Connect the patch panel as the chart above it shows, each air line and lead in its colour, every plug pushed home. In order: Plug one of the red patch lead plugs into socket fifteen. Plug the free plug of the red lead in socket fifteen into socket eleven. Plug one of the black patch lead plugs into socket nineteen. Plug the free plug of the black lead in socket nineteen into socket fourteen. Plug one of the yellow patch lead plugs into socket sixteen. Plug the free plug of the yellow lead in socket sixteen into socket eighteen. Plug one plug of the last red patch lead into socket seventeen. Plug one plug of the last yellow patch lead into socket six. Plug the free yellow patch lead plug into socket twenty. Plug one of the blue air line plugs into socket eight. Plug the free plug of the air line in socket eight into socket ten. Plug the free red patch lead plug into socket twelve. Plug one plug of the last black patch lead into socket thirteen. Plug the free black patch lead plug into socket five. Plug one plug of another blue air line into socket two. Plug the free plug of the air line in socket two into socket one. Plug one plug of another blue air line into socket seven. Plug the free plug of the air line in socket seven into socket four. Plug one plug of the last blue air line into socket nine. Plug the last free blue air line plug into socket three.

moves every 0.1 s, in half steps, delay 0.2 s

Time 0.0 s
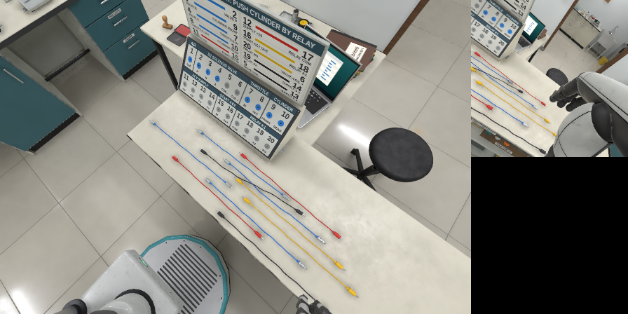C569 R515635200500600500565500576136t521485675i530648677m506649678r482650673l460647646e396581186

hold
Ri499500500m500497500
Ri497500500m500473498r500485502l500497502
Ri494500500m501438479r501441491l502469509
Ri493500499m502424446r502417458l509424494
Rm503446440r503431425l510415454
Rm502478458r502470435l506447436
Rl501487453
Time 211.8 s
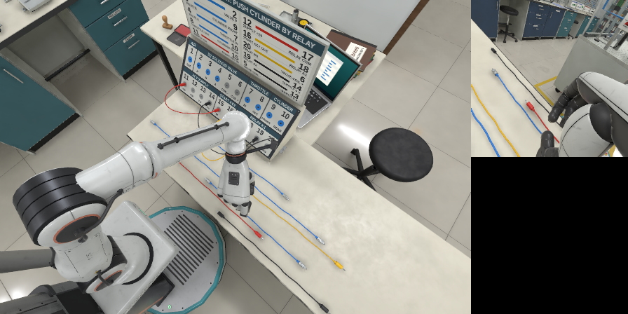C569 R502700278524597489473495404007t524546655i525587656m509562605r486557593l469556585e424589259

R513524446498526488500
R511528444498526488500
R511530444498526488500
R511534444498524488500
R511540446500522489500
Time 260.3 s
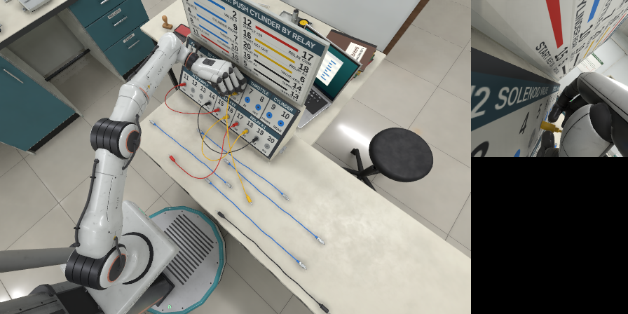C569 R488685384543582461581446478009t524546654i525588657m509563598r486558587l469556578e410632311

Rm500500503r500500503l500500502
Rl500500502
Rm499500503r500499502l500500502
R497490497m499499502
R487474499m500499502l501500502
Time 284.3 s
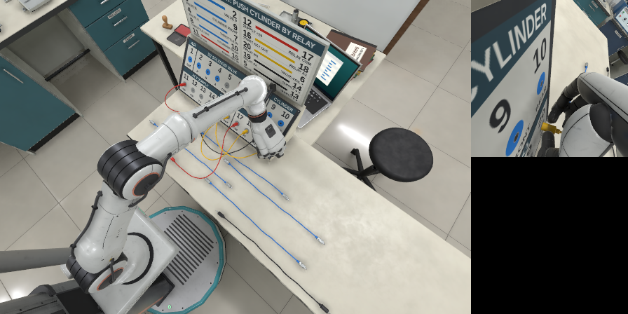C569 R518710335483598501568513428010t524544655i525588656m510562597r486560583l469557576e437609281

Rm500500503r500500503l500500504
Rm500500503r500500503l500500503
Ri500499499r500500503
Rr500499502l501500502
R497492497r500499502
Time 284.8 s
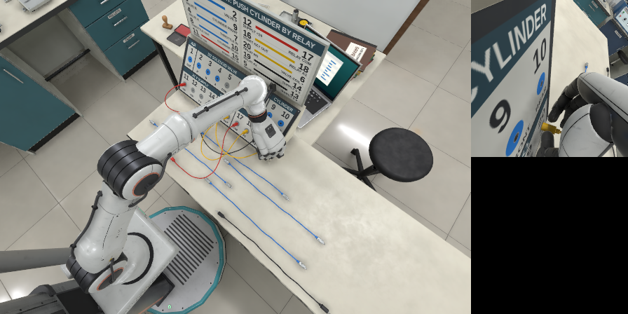C569 R518710335483598501568513428007t524546655i525588657m509561604r486559591l469556583e437609281

R494476490
R491456482r500499501
R491440476500502500500
R494440468499506498500
R504452454500516496500
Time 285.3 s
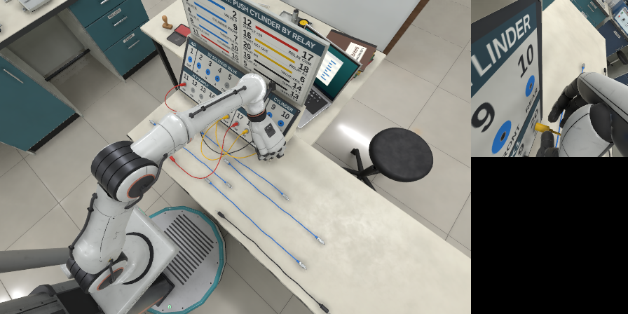C569 R517703333483599502568513428007t524546655i525588656m509561605r486557594l470556585e434604278

R512470442502522493500
R516482440502524493500
R517488444501526491500
R518492446501526491500
R517496449501526491500
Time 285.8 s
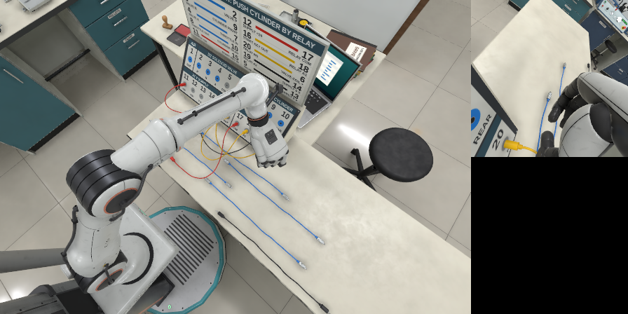C569 R519694321489599506557511419007t524546655i525588656m509561605r486557594l470556585e432599271

R518498446499526492500
R519500448499526492500
R521500449501526491500
R521502449501524491500
R522504451498524490500
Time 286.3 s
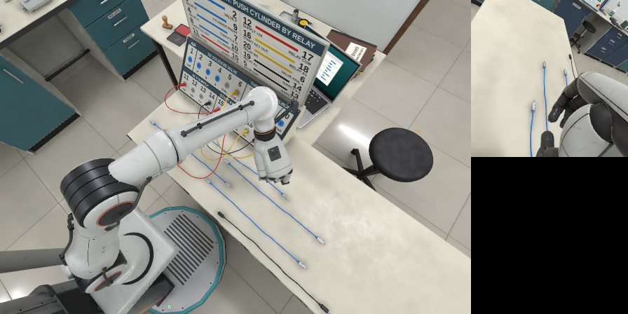C569 R524693307499600508535508407007t524546655i525588656m509561605r486557594l470556585e433596266

R523506453496526491500
R525508454496526491500
R527510453496526491500
R527510453496526491500
R527510453496524489500
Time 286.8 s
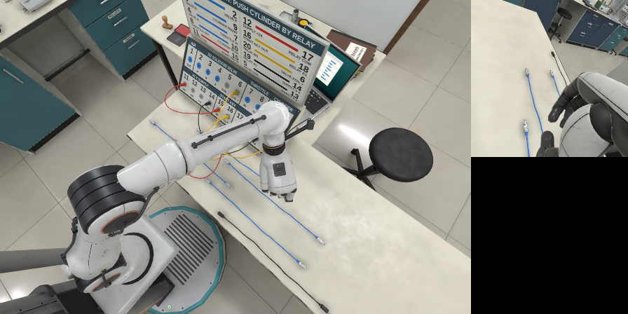C569 R531695293510599507512506401007t524546655i525588656m509561605r486557594l470556585e436597264

R527512453496524489500
R530514454496526489500
R530514456496524491500
R530516456496524491500
R530516456494524490500
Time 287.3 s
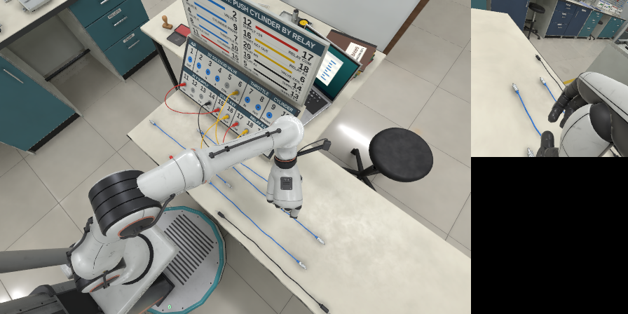C569 R541699279521598499486502401007t524546655i525588656m509561605r486557594l470556585e445603263

R531518458494524490500
R531518458494526490500
R533518457494524490500
R533520457494524490500
R532522455496524489500
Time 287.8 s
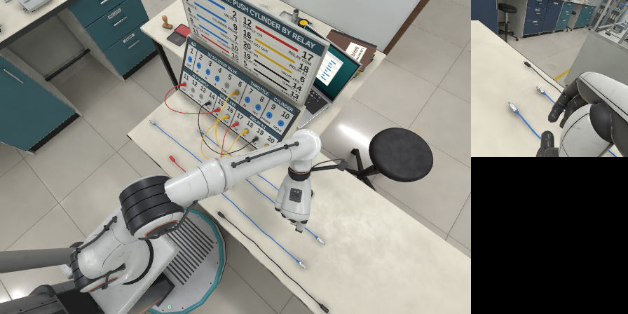C569 R550704267528595488463499407007t524546655i525588656m509561605r486557594l470556585e454612262

R534524455496524489500
R536524454494524490500
R535530457494524490500
R534540459494522490500
R528552468497514493500
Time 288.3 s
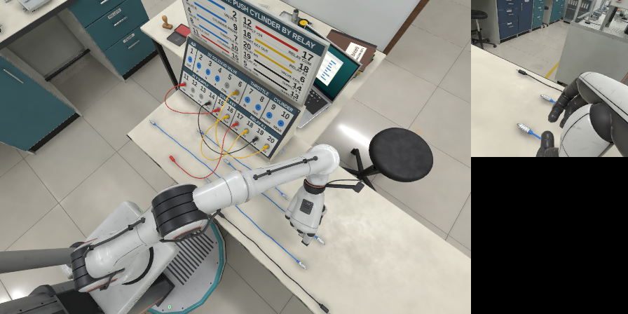C569 R560711254533591476442499419007t524546655i525588656m509561605r486557594l470556585e465626261

R522556474498508494500
R514544486
R505526496
R499508498
hold
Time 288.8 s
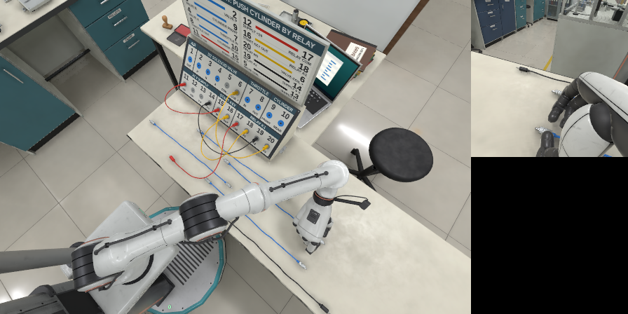C569 R567723247533589470434500425007t524546655i525588656m509561605r486557594l470556585e471638260

hold
hold
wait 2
R496496501
hold
hold
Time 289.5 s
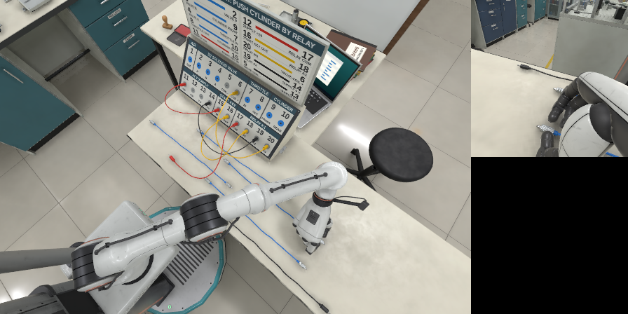C569 R567724246534589470434500425007t524546655i525588656m509561605r486557594l470556585e471638260

hold
R497500499500502500500
R499502498500504500500
R500504496500504500500
R499506496500504500500
R497508499
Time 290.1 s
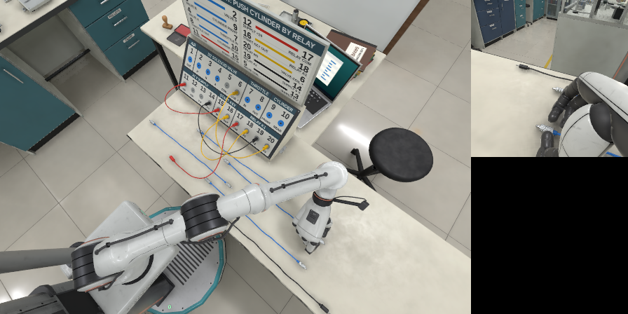C569 R567725246534589469433500426007t524546655i525588656m509561605r486557594l470556585e472640260

R500506500
R497504499
R497502499
hold
hold
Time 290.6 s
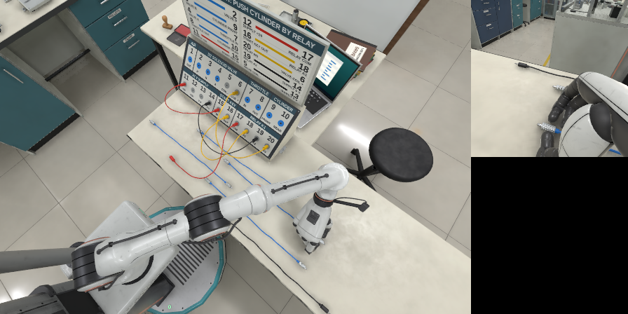C569 R567727246533589469432500427007t524546655i525588656m509561605r486557594l470556585e472642260

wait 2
R497500499
hold
R497502499
hold
R497502499
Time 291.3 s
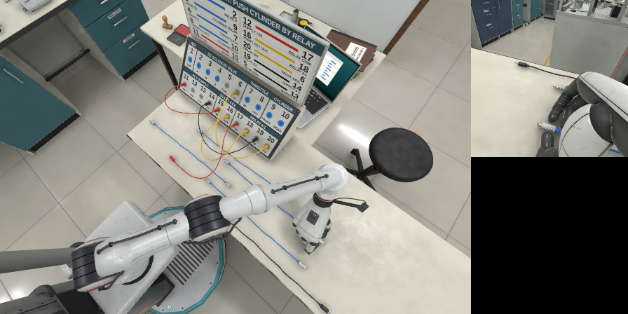C569 R567727246533589469432500427007t524546655i525588656m509561605r486557594l470556585e472642260

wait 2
Rt499502500i500497500
Rt500504500i501495500
R497500499
Rt500503500i501495500
Rt499503500i500495500
Ri500495500
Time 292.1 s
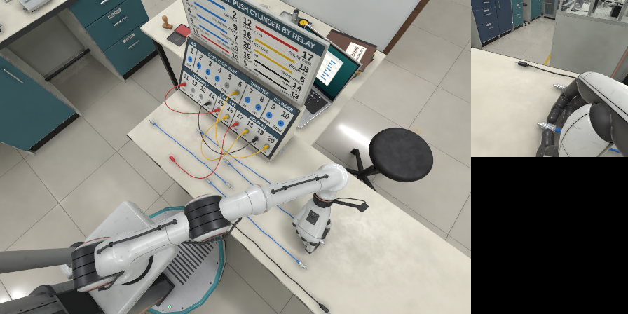C569 R567728246533589469432500427001t525550654i526583657m509561605r486557594l470556585e472642260

Rt500499499i500499499
Rt500502498i500498498m500500497r500501497l500500498
Rt501504498i501496497m500500495r500500496l501500496
Rr500500496
Rt500504499m500500495r500500496l501501496
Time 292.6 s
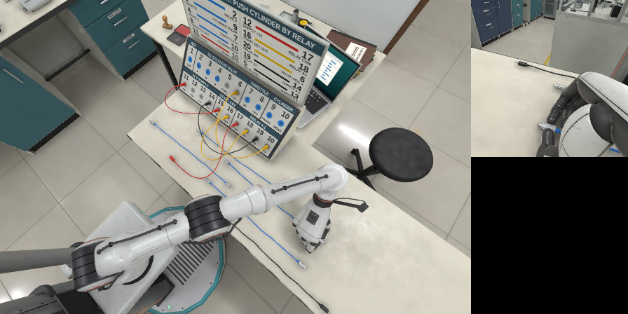C569 R567728246533589469432500427000t525550654i526581656m509562602r486557591l470556582e472642260

Rt500502500i500498500m500500496r500500496l501501496
Rm500500496r500501496l500501497
Ri500497499m500501497r500501497l500501497
R497494499t500505498i501495497m500501497r500501497
R497490499t500508497i501492496m500501497r500501497l500501498
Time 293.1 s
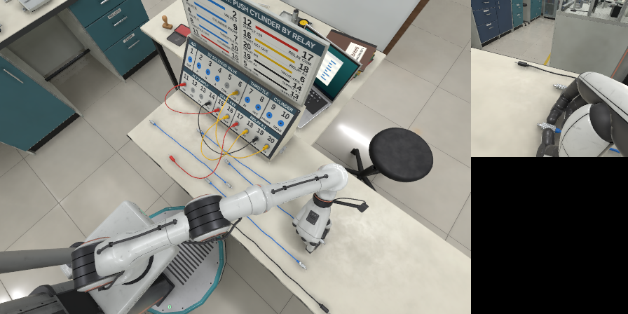C569 R567728246533589469432500427000t525551654i526581657m509562596r486558586l470557577e472642260

R498484501t500506498i501495498m500501496r500501497l500501497
R498480501t500506498i501495498r500501497
R498478501m500501497r499502498l500501498
R497480499i501494497r499502498
R497488499t501506497
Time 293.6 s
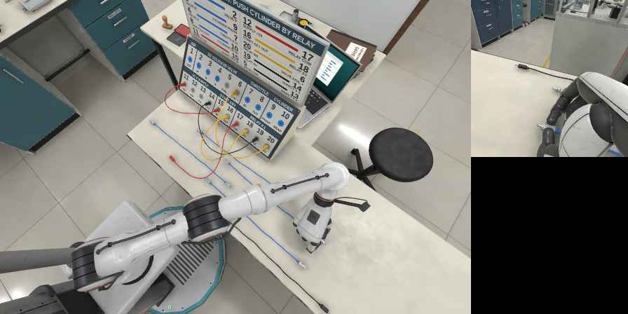C569 R567724246533589469432500427000t525552654i526580656m509564590r486559581l469559573e472640260

hold
hold
hold
R501480491499498496500
R504460483498496494500
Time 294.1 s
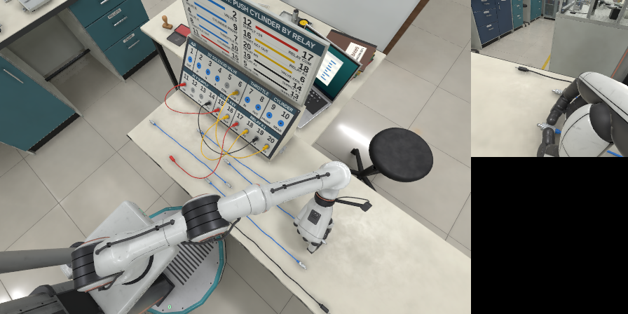C569 R567723246533589469432500427000t525552654i526579656m509564589r485560580l469560573e472640260

R507438474495494493500t500507497i501493497r500501499
R507430469493492492500t500506498i501494498
R509426467493492492500t500507497i501493497
R509428467495492491500t501509496i502492496
R509428467494492490500t501510495i502490495
